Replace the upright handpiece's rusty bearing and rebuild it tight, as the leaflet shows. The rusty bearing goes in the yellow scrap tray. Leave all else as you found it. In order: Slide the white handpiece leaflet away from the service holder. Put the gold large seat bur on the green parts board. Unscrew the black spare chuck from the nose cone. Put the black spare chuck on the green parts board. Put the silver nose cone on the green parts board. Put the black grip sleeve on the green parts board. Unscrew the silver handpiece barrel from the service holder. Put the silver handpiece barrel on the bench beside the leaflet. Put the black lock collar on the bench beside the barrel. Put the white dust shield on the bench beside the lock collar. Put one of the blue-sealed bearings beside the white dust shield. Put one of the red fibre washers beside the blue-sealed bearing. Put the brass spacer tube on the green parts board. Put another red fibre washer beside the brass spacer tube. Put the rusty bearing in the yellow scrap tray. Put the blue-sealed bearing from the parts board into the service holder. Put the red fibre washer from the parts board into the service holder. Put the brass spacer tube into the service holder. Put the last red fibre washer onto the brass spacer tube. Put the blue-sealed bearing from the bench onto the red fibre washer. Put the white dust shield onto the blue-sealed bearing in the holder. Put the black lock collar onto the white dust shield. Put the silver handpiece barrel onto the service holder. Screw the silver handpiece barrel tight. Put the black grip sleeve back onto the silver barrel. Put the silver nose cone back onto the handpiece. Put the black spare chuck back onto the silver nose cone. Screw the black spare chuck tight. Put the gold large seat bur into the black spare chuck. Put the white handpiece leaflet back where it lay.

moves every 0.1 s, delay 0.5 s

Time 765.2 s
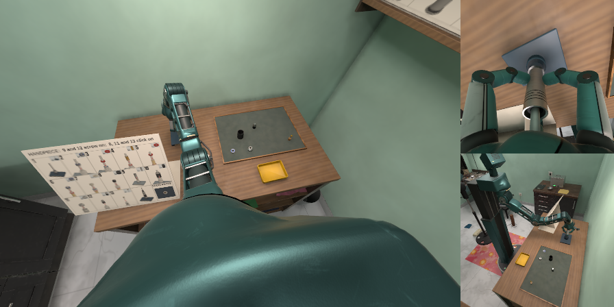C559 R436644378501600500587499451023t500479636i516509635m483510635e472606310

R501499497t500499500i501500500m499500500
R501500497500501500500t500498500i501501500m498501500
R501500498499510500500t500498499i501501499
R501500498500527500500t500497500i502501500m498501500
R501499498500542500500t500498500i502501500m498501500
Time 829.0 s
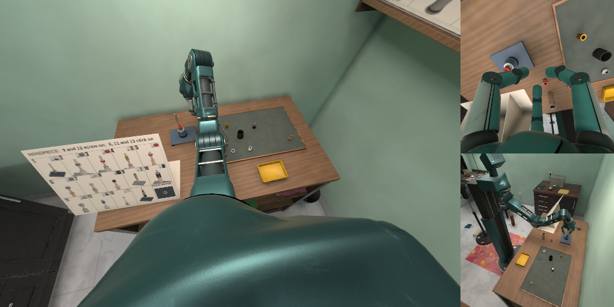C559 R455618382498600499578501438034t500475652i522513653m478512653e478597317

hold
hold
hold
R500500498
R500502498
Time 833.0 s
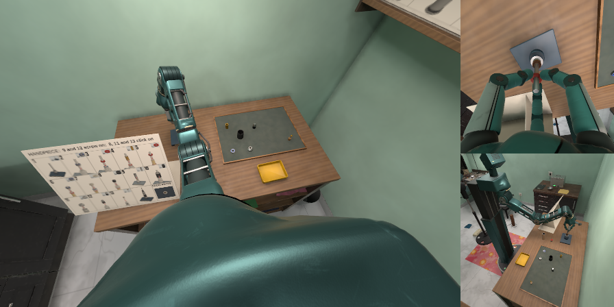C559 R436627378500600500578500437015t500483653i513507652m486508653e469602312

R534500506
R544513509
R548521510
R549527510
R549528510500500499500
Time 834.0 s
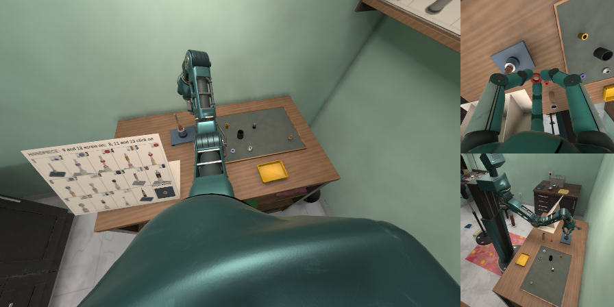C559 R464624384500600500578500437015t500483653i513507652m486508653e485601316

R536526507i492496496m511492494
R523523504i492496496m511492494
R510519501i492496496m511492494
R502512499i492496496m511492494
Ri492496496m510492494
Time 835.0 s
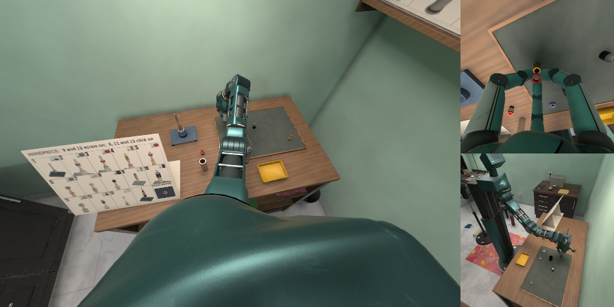C559 R494647391500600500578500437015t500483653i513507652m486508653e501603315

R501515498i492496496m511491494
R501512499t500507497i494497497m508493495
Rt500502499i498499499m503498499
R500502499t500499500i501500500m499500500
Rt500499500m499501500
Rt500498500i501501500m498501500
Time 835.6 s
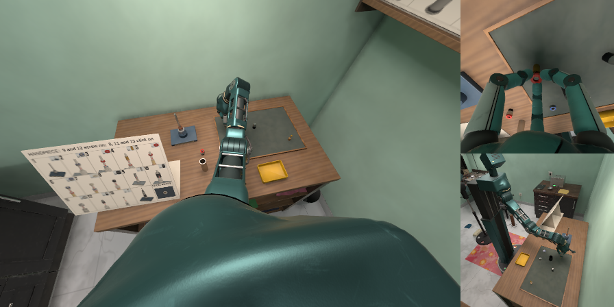C559 R495652391500600500578500437015t500483653i513507652m486508653e501604314

Rt500498500i502501500
Rt500495500i506503500m495503500
Rt500495500i507504500m494503500
Rm495503499
hold
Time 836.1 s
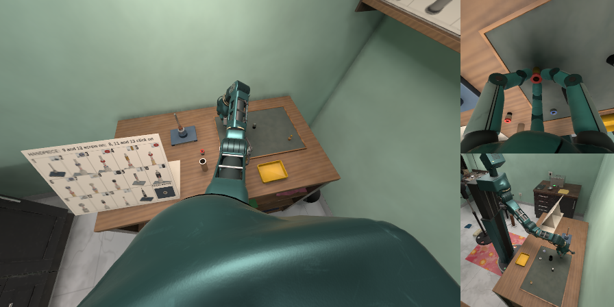C559 R495653391500600500578500437020t500481653i514508652m484509653e501605314

hold
hold
hold
hold
R499489498
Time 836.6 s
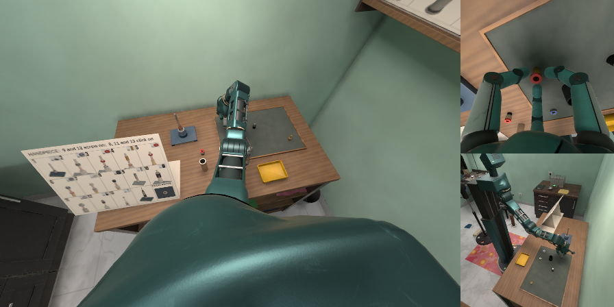C559 R495653391500600500578500437033t500475653i521512652m478513652e501605314

R495478497i501500500
R484469495
R472466492
R463465490
R458466489
R456467489
R456467489
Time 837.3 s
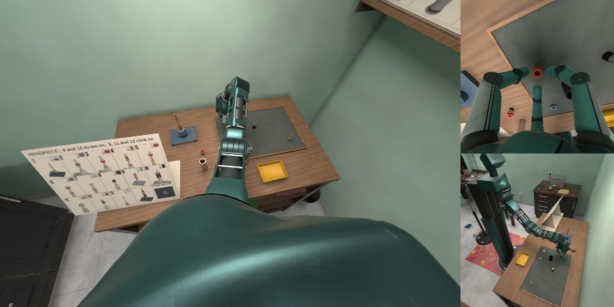C559 R492646390500600500578500437034t500475653i522513652m478513652e500604315

R456467489
R456467489
R454469488
R453474488
R452484488
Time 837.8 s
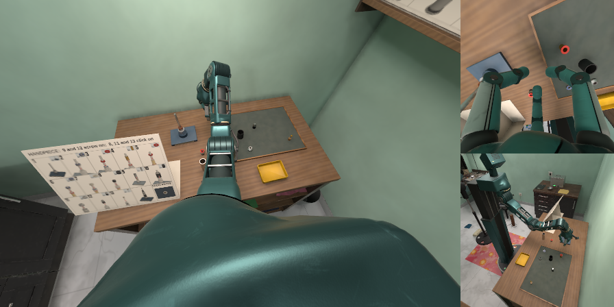C559 R471629386501600500578500437034t500475653i522513652m478513652e489602316

R454493489
R464499491
R476500493
R489501496
R497500498500499501500
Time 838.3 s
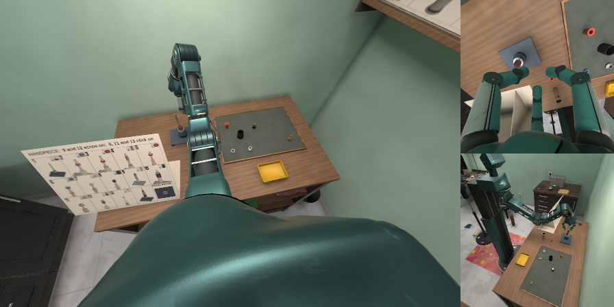C559 R447615380501600500578500437034t500475653i522513652m478513652e474596317

R501500499
hold
R501502499
R501511499
R501523499
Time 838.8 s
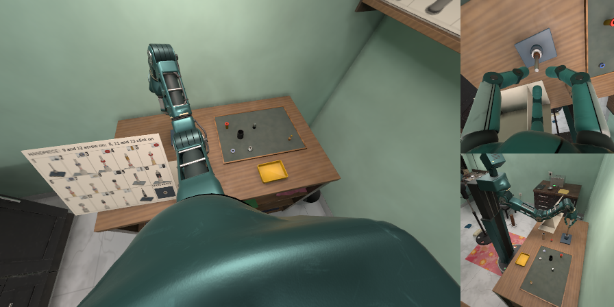C559 R436615378500600500578500438034t500475653i522513652m478513652e468595316

R501539499
R501549499
R500552499
R500547499
R500536498
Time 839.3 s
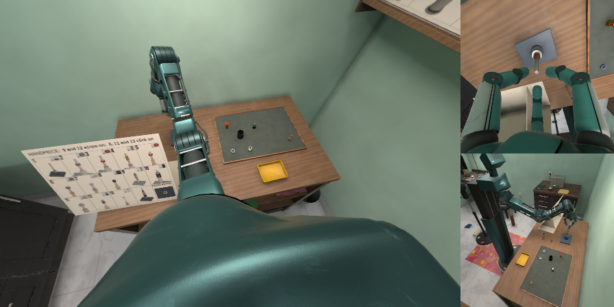C559 R436619378500600500578500438034t500475653i522513652m478513652e468598315

R501524498
R501511499
R501504499
hold
Rt500504499i498499500m502499500
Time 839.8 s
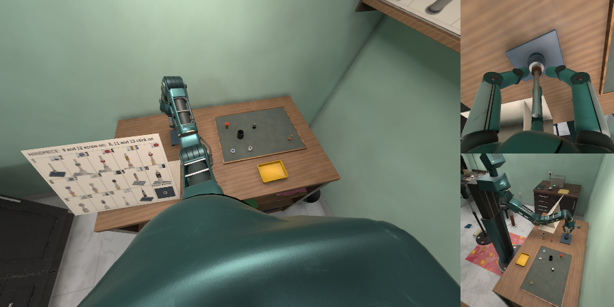C559 R436643378500600499578499438034t500475653i522513652m478513652e471608308

Rt500506499i496497500m504498500
Rt500506500
Rt500504500i496497500m504498500
Ri496497500m504498500
Rt500499500i496497500m504498500
Ri495497500m504498500
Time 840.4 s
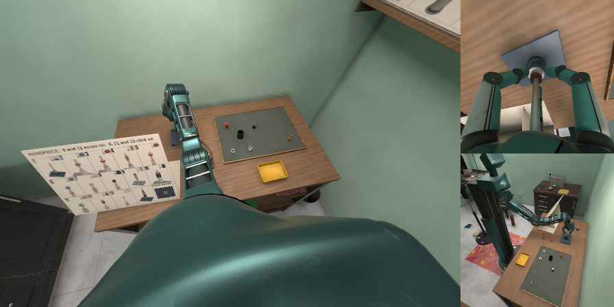C559 R436646378500600500578500438032t500477652i521512652m478512652e471609308

Ri495497500m504498500
Rt500501500i499499500m501500500
Rt500506497i494496496m506496496
Rt500511495i488493492m512493493
Rt500514493i484491489m516490490
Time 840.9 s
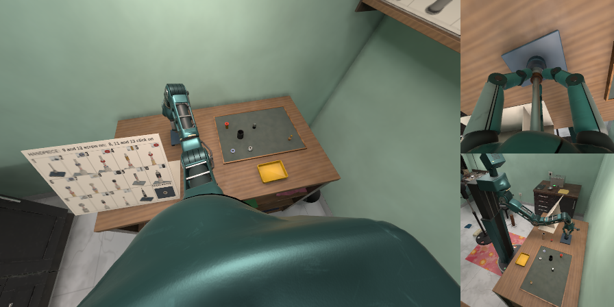C559 R436646378500600500578500438020t500480653i515509653m484509653e471609308

Ri485491491
R500498499
R500489499t500512495
R500479499
R500472499
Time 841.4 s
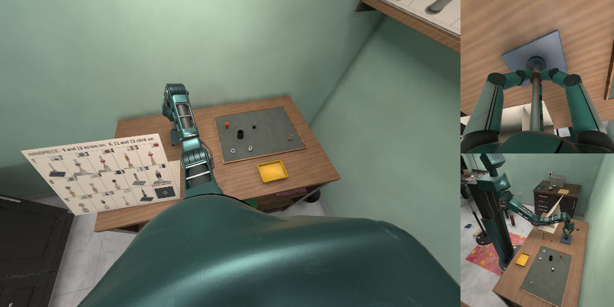C559 R436646378500600500578500438016t500481652i512507652m486508652e471609307

R500469499
R500467499
R500467499
R500467499
R501468499
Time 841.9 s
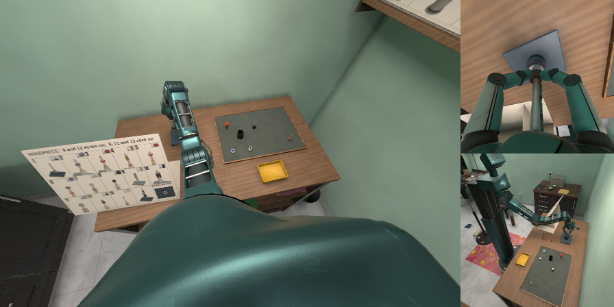C559 R436640378500600500578500438016t500482652i512507652m486508652e470607309

R502469498
R505472496500501500500
R513481492500503500500
R523492488500505500500
R535503482500507500500
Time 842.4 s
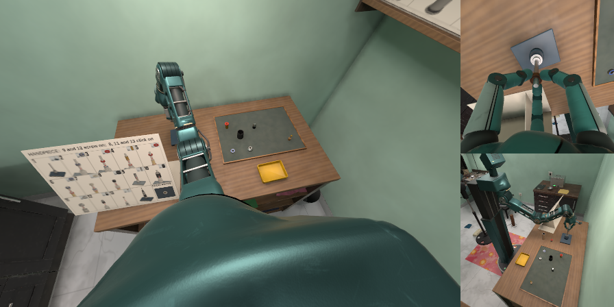C559 R436624378500600500578500438016t500482652i512507652m486508652e469599314

R544509478500509500500
R548513476499510500500
R549515475500510500500
R549516475502510500500
R549517474504510500500
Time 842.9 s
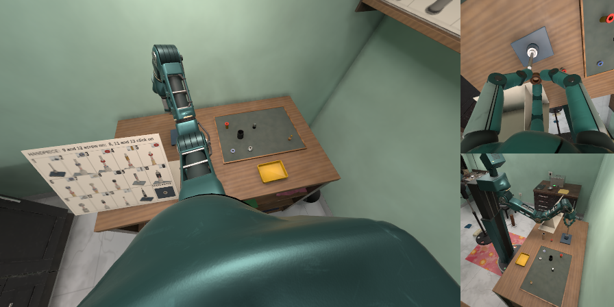C559 R443614375500600500575501434016t500482652i512507652m486508652e472601314

R549517474505510501500
R550517474505510501500
R550516475504511500500
R549516475502510499500
R549517475501510499500
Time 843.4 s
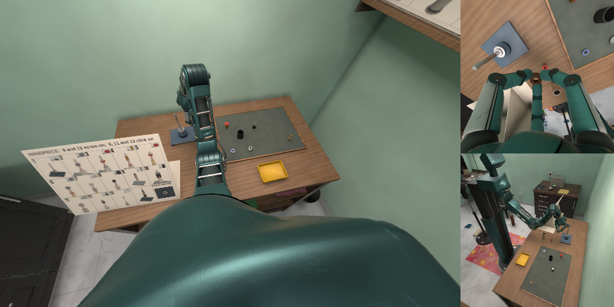C559 R467621363499600503563503422016t500482652i512507652m486508652e486617304

R548517475500510499500t500513494i485493492m516492492
R548516475499510499500
R549516475499510499500i485493492m516492492
R549516476498510500500i485493491m516492491
R549516476496510500500i485493491m516492491
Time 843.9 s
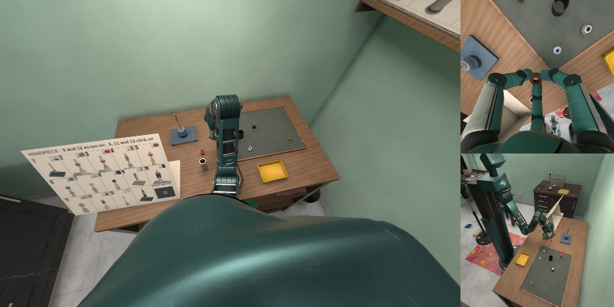C559 R492629350500599511548510413016t500482652i512507652m486508652e499630290

R549516476495511501500i485493491m516492491
R549516476495510501500i485493492m516492491
R549516475495510501500i485493492m516492491
R547516476495510501500i485493492m516492491
R541517479497509501500i485493492m516492491
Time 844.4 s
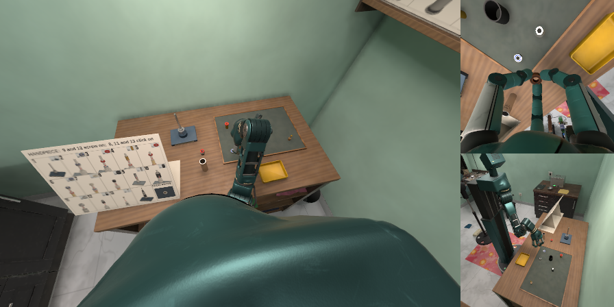C559 R517638338502600509531508405016t500482652i512507652m486508652e508635278

R533517483499507500500i485493492m516492491
R520517489500504499500i485493492m516492491
R510517494i485493492m516492491
R503512498i485493492m516492491
Ri485493492m516492491
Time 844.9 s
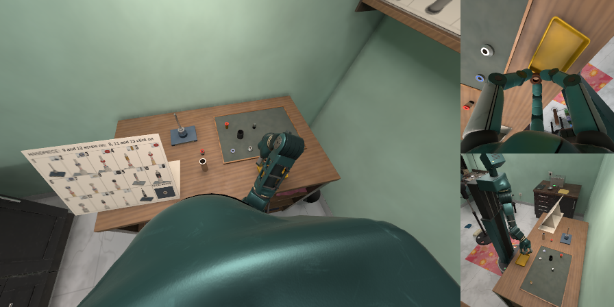C559 R541646325500600501514501401016t500482652i512507652m486508652e516636270

Ri485493492m516493491
Ri485493492m516493491
R500501499i485493492m516493491
R498508500i484493492m516493492
R497515501i484493492m516493492
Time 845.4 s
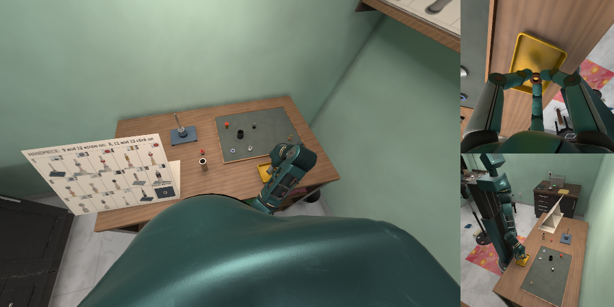C559 R549653322500600500509500400016t500482652i512507652m486508652e516638266

R497518501i484493491m516493491
R499515500t500510496i488495494m512495494
R500509499t500503499i496498498m504498498
Rt500499500i501500500m499500500
Rt500499500i501501500
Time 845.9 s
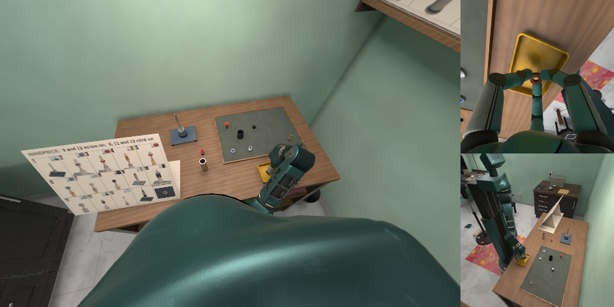C559 R548656322500600500509500400016t500482652i512507652m486508652e514639265

Rt500498500i501501500m499501500
Ri502501500m498501500
Rt500497499i502501499m497502499
Ri504502500m497502500
Rt500499500i504502500
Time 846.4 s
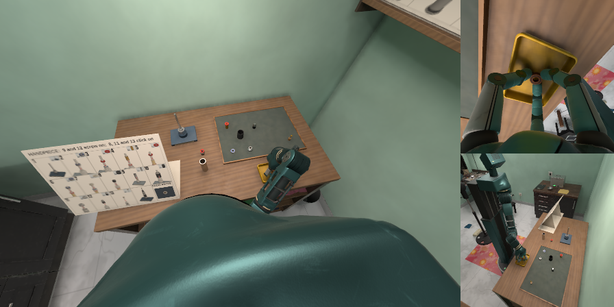C559 R548660322500600500509500400020t500480653i514508653m485509652e512639263

hold
Ri502501500
hold
hold
R499491500
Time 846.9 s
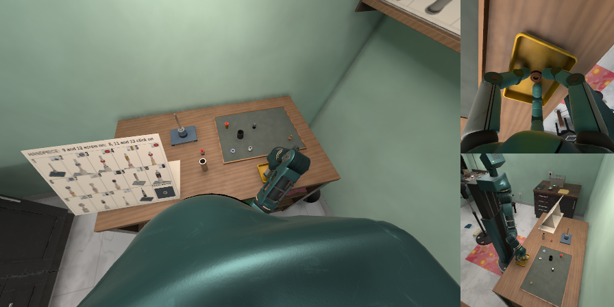C559 R548660322500600500509500400027t500477652i518510652m481511652e512640263

R497481501t500497500i503502500m497502500
R489476507500498500500
R480478513500496500500
R470484519500494500500
R463492523500493500500
R458495526500492500500
R456495528500491501500
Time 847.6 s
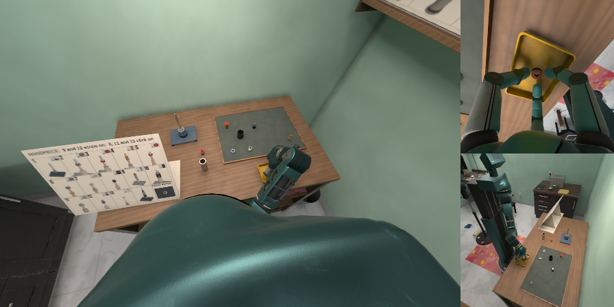C559 R547656323500600500509500400032t500476652i521512652m480512652e514638266

R456495528500491501500
R456496528500491501500
R457496527501492500500
R459496525501492500500
R466499521501493500500
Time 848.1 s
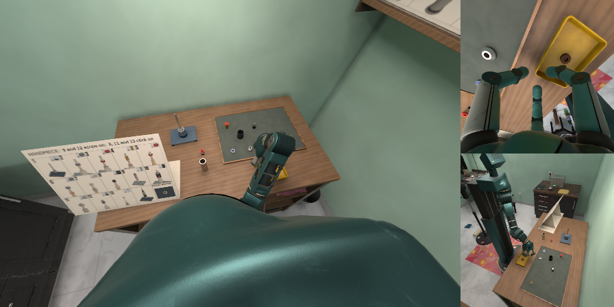C559 R529649334501600500521500402035t500474652i523513652m478513652e510636275

R474503516500495501500
R485509509500497501500
R493513504
R498510500
R500504499
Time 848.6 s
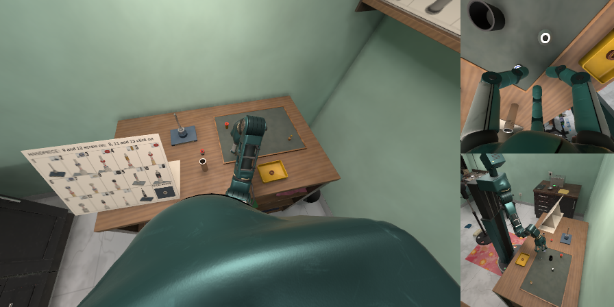C559 R507647348501600500535500406035t500474652i523513652m478513652e502633284

hold
hold
Rt500497501i502501501m497502501
Rt500483505i514508505m485509505
Rt500464505i532519505m467519505
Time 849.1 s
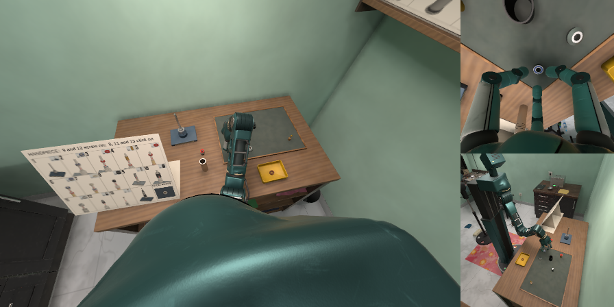C559 R501652352500600500539500408035t500474652i523513652m478513652e500633284

Rt500454500i543525500m457525500
Rt500460495i536521495m465520495
Rt500477495
hold
hold
Rm498501500
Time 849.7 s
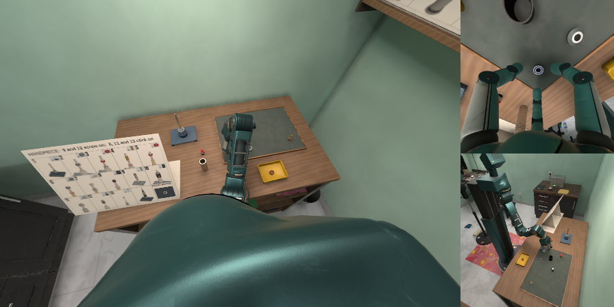C559 R502652352500600500539500408088t500447658i545526658m455526658e500633283

hold
Rt500511500i495497500m505497500
R501502499t500513500i490495500m511494500
R501503499t500511500i490494500
Rt500507499i491495499m509495499
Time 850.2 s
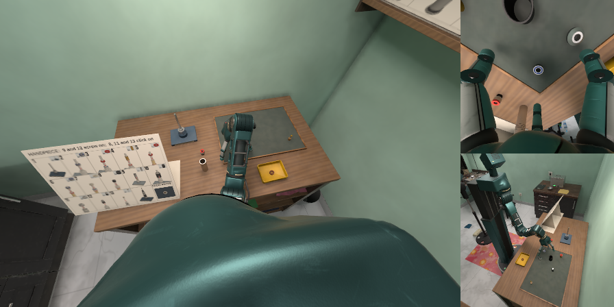C559 R502652352500600500539500408148t500416653i573542653m428542653e500633283

R500502499t500505500i491495500m509495500
R500503499t500504500i491495500m510494500
R500503499t500505500i490494500m510494500
R501503499t500507500i490494500m510494500
R501503499t500508500i490494500m510494500
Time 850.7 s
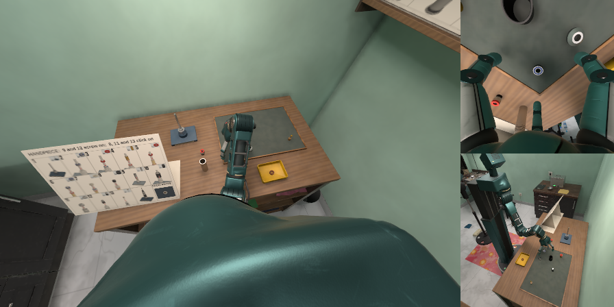C559 R502652352500600500539500408127t500429653i562536653m437536653e500634283

R501503498t500508500i490494500m510494500
R500502498t500508500i490494496m510494496
R500502499t500508500i490494491m510494491
R500502499t500508500i490494487m510494487
R501503499t500511496i490494488m510494488
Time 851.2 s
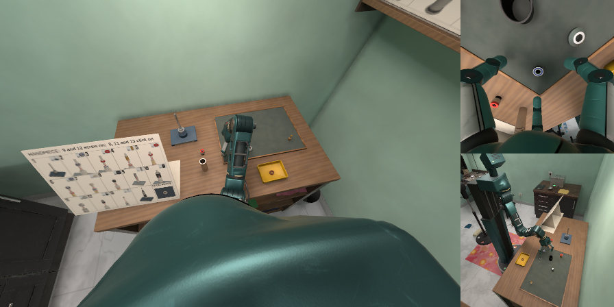C559 R502654352500600500539500408098t500438653i548528653m453527653e500634282

R501503499t500512492i490494493m510494493
R501503499t500511489i497498497m503498497
R500503498t500512488i498499499m503499499
R500503498t500510492i498499500m502499500
R500502499t500508496i498499500m502499500
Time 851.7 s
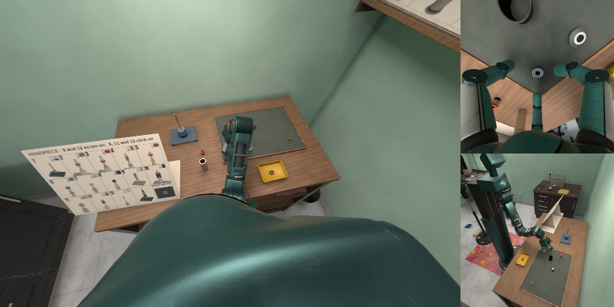C559 R502655352500600500539500408063t500452652i531518642m470517641e500635281

R501502499t500498504i497498499m503498499
R501502499t500497503i493496497m506496497
R501503499t500499498i499500500m500500499
R500506499t500505496m499501501
R500511499m497502501
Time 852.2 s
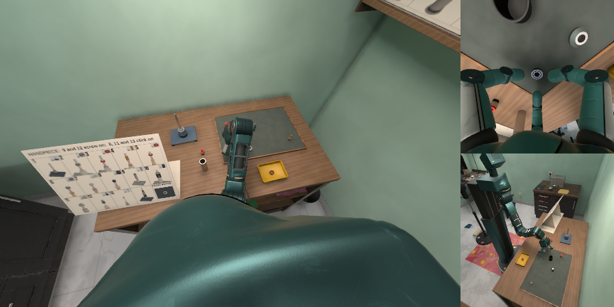C559 R502657352500600500539500408039t500471637i524514637m477513637e500635281

R500513499
R500513499
R500509499
hold
hold
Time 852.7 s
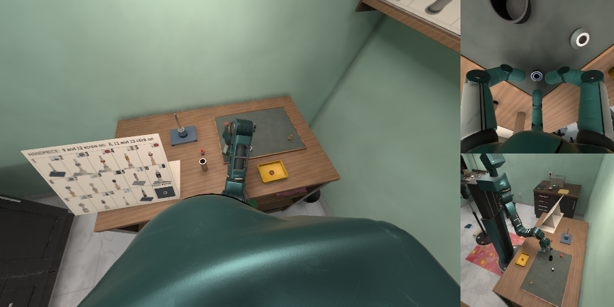C559 R502659352500600500539500408034t500472637i521512636m479512636e500636279

Rt500503500i497499500m502499500
Rt500505500i496497500m504498500
Rt500505500
Rt500504500i496497500m504498500
Rt500503500i496497500m504498500
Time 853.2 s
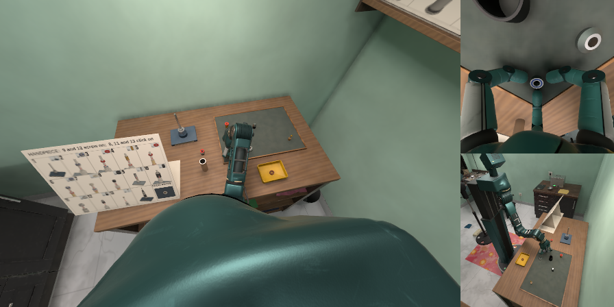C559 R502663352500600500539500408035t500474636i522513637m478513636e500636278

Rt500503500i496497500m504498500
Rt500503500i495497500m504498500
Rt500504500i495497500m504498500
Rt500500499i498499498m501499499
Rt500503497i494497495m505497496
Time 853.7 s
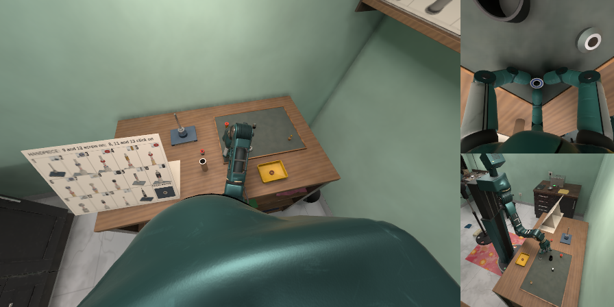C559 R502663352500600500539500408024t500480636i517510637m482510636e500636277

Rt500506495i491495492m509495493
Rt500504497i493496495m507496495
hold
R500499499t500504498i494496496m506496496
R499490500
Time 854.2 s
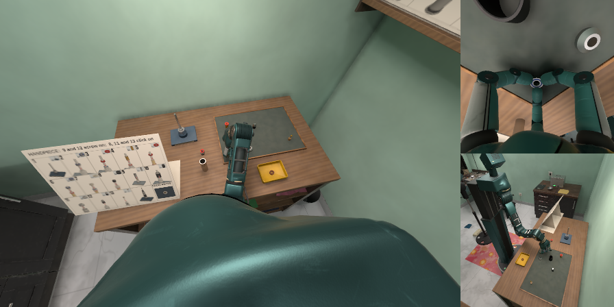C559 R502663352500600500539500408017t500482637i513508637m485509636e500636278

R496479501500499500500
R486469505501496500500
R474466509500494500500
R464465513500492500500
R459467516500491500500
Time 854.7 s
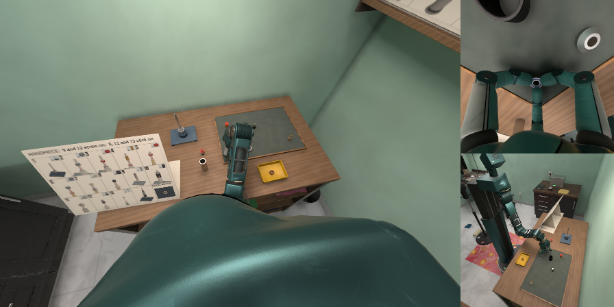C559 R502662352500600500539500408016t500483636i513507636m485508636e500636278

R456469516500491500500
R456469516500491500500
R456468516500490500500
R457468516500490501500
R457469516500491501500
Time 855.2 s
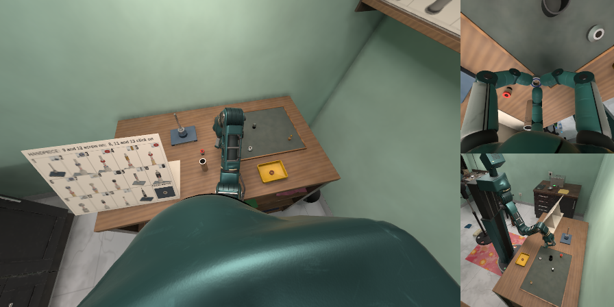C559 R488645357500600500549500413016t500483636i513507636m485508636e495630290

R456469516500491500500
R455471516501490500500
R454476517501490501500
R454485517500490501500t500505497i493496495m507495495
R456493516500490500500i492495494m508495494
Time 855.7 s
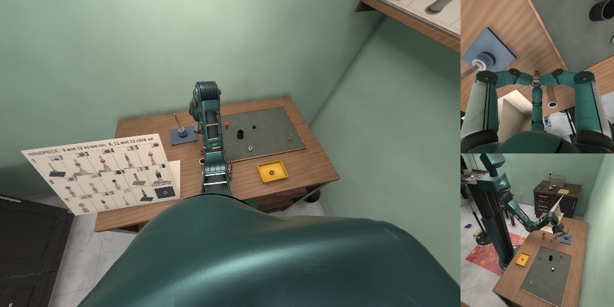C559 R466629366500600500562500422016t500483636i513507636m485508636e484617304

R465499512501492500500t500506496i491494493m509494493
R477501508501495501500
R489501503m509494494
Rt500504498i494496496m506496496
R501500499m506496496
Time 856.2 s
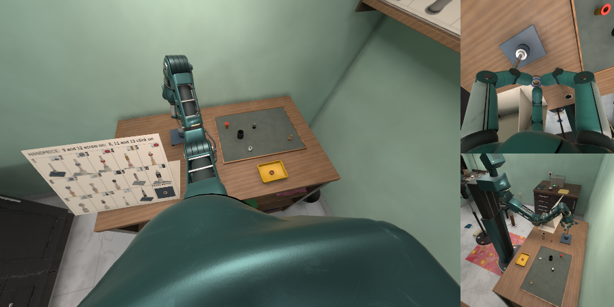C559 R442619375501600499575499434016t500483636i513507636m486508636e471601313

Rm506496496
R501501500m506496496
R501506500
R501512500
R501513499
